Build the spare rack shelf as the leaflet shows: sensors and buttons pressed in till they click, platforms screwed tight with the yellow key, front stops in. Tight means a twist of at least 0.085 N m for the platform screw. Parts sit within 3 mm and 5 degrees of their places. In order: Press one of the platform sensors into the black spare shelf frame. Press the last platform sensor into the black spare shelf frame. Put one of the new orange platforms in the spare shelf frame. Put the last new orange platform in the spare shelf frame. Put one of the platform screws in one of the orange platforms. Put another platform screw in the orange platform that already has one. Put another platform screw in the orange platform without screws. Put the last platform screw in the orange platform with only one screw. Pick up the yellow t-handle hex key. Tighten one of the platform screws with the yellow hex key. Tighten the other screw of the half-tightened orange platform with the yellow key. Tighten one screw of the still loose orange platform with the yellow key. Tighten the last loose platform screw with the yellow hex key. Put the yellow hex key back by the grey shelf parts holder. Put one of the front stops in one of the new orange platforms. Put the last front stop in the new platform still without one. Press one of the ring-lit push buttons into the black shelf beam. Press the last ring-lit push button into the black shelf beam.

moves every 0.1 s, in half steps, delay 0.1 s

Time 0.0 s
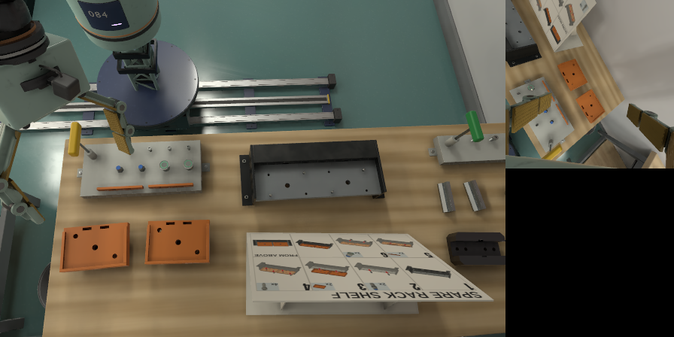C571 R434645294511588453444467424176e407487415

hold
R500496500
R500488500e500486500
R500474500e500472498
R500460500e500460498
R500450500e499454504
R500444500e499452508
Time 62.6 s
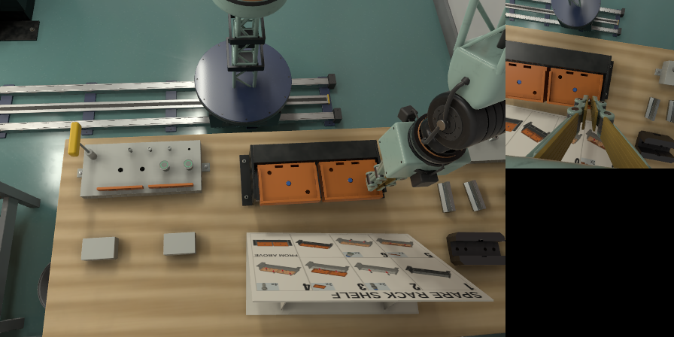C571 R583685308500600500600500507008e559501367

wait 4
R500502502
R500506502
R500510500
R500510500
R500510500
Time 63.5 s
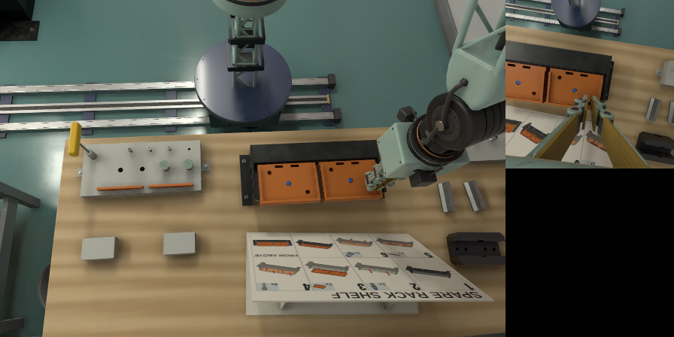C571 R583687309500600500600500507008e559502367

R500510500
R500512500
R500512500
R500512500
R500512500
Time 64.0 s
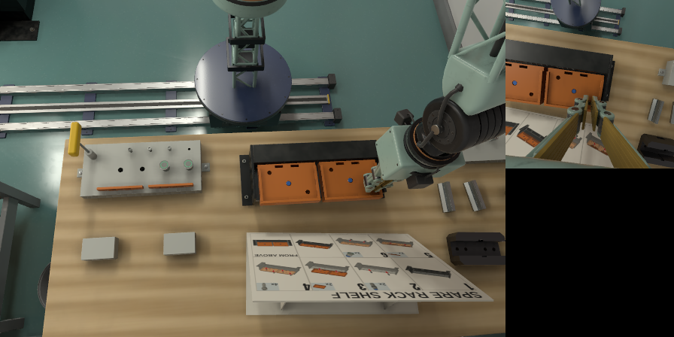C571 R583689309500600500600500507008e560504365

R500510500
hold
hold
hold
R500500500502500500514
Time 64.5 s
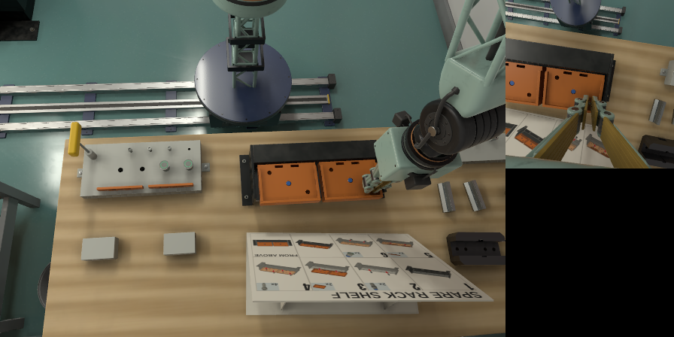C571 R583691308500600500600500507008e560505365

R500500500500500500509
R500498500
hold
R500498500
R500498500
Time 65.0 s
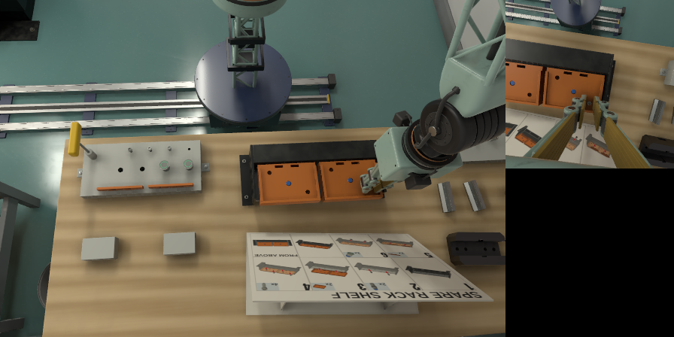C571 R583691308500600500600500507017e560505365

R500488500
R500476500
R496464501
R485462504500500500505
R454470510
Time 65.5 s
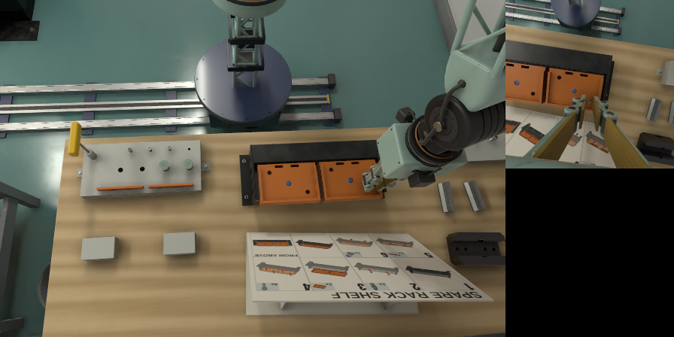C571 R583686309500600500600500507017e559502367

R421482517
R398492522502500500497
R392496523
R391498525
R391498527
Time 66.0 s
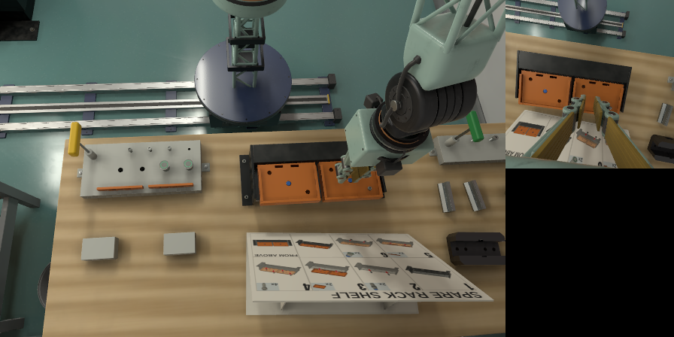C571 R563682313501600499600499507021e546494368

R391498525
R391500525
R391502525
R391500525
R391498525501500504504
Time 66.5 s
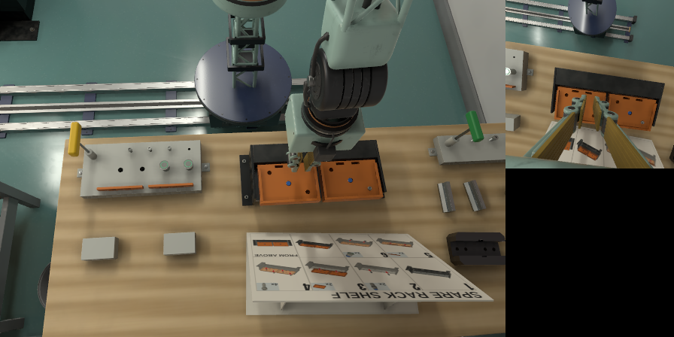C571 R535682319501600499600499507019e527490368

R391500525
R391502525
R391500525
R391500525502500502500
R391500525
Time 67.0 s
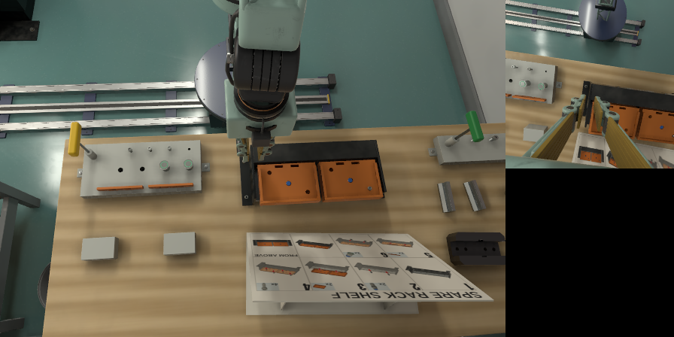C571 R507682325501600500600499507023e507487369

R391502525
R391502525
R392502523501500504503
R390504522501500504503
R392510523499500504503
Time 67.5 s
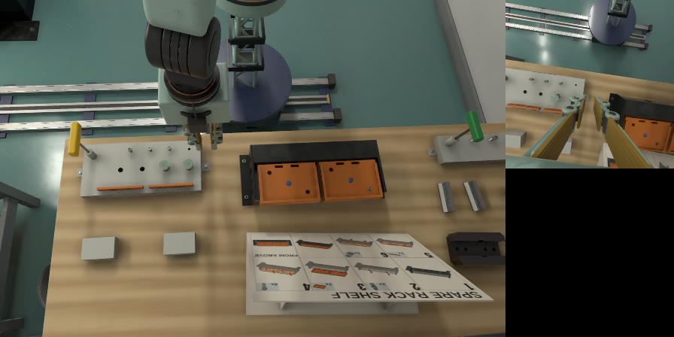C571 R479682331502600500600498507023e486486372

R398520524499500504496
R420544519
R450562511
R477560503501500504506
R494544501501500504515
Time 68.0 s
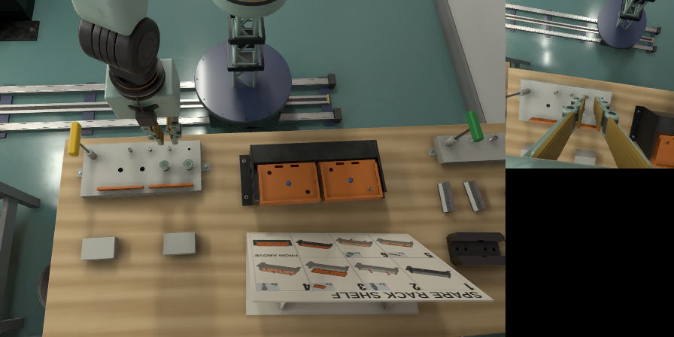C571 R457690336501600500600499508022e468493371

R502524500
R502514498
hold
R500502500498500500489
hold
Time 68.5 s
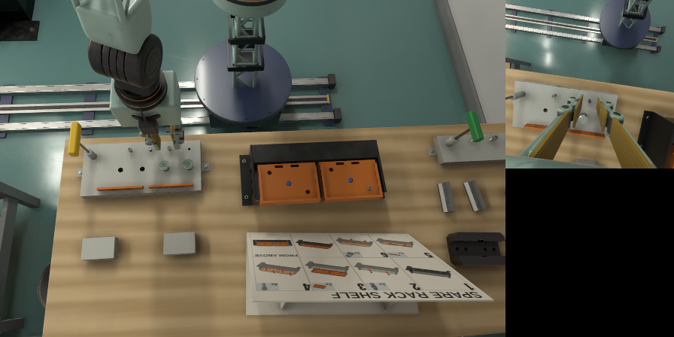C571 R456696336500600500600500508037e467498367

hold
hold
hold
hold
R500508500
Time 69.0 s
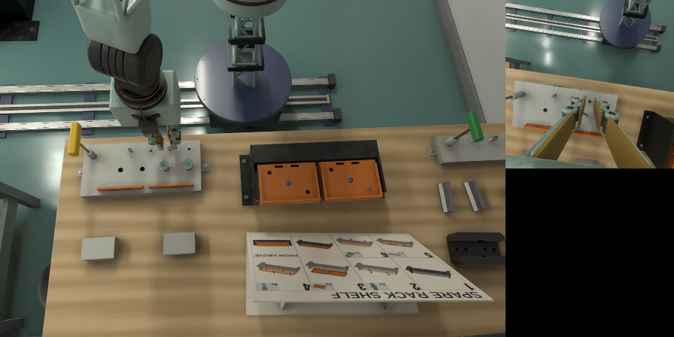C571 R456697336500600500600500508022e467498367

R502516500
R502520500
R500516500
R498510500
R500506500
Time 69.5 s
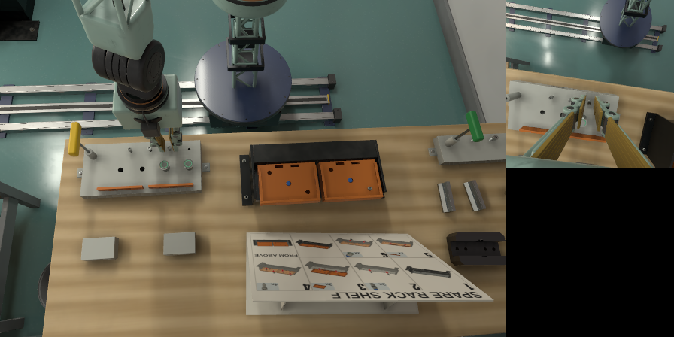C571 R456700336500600500600500508022e466501365

hold
hold
hold
R500500500500500500478
hold
hold
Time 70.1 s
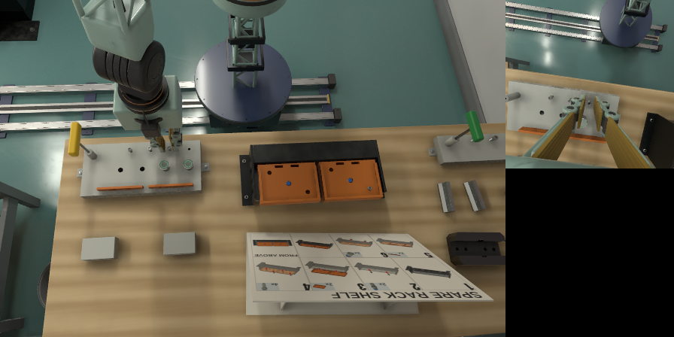C571 R456701336500600500600500508022e466502364

hold
hold
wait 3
R500484500
R500466500
R500440500
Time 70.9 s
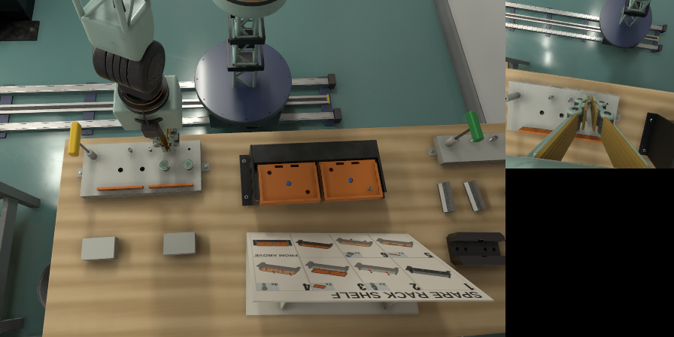C571 R456700336500600500600500508008e466501365

R504426501
R523418495
R548422491
R577444487
R597466484
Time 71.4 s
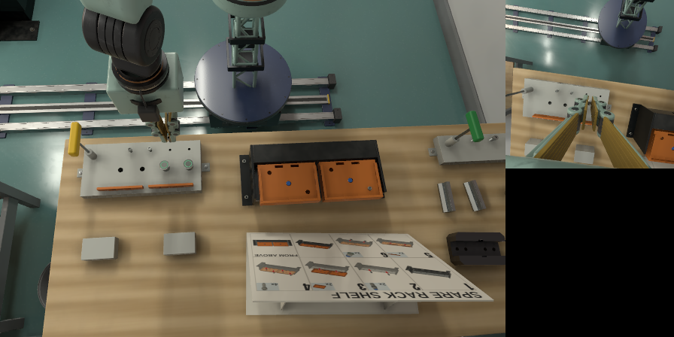C571 R461682336500600499600500507008e473486375

R610484481502500498500
R612494480
R612498482
R611500484
R611502484
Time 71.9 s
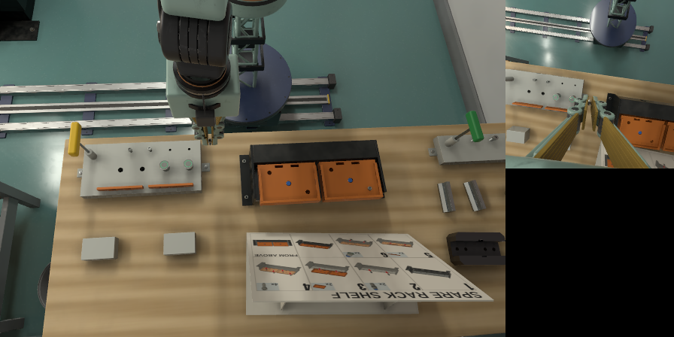C571 R487677331499600500600501507008e494482374

R612502482
R612502480
R612500482
R612500482
R612502482
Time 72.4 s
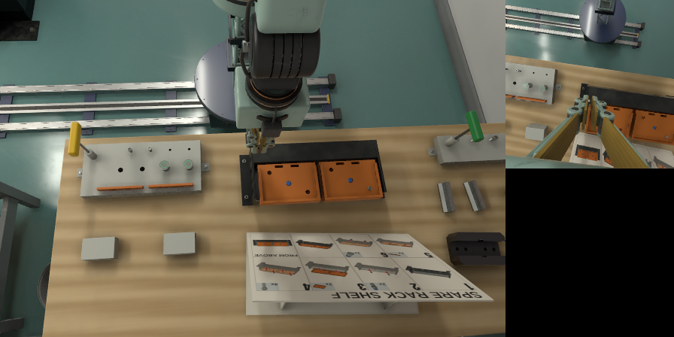C571 R516677327498600500600502507008e515483373

R612502482
R612502482
R612504482
R610506481
R595518483
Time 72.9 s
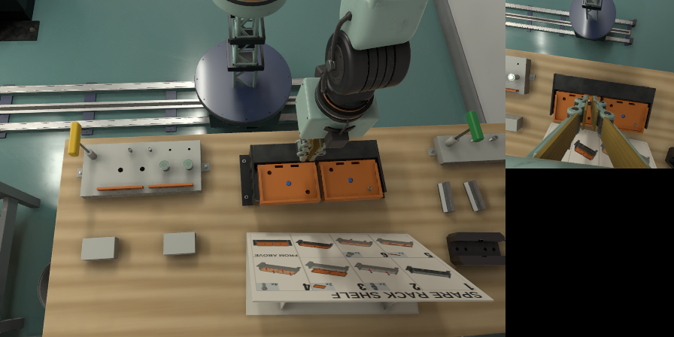C571 R544677323499600500600501507008e534486373

R574530488
R544538492
R517534496
R502524500
R498514500
